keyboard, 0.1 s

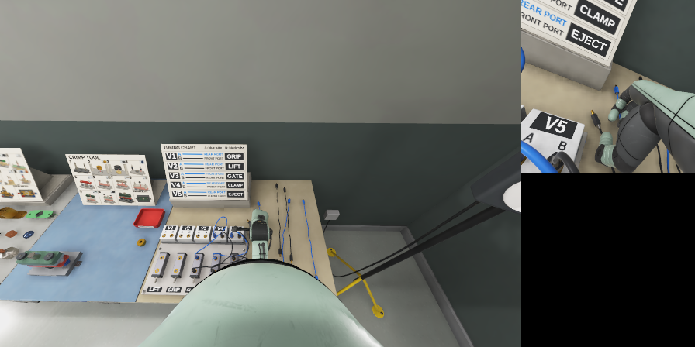R -35 876 406, -17 98 4, 21 0 98, 13, tips 22 34 129, 23 79 130, 8 53 90, -13 48 80. Base. Head 0 49. Camera 903, 0 75 66, 100 0 0

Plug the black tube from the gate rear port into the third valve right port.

> f8
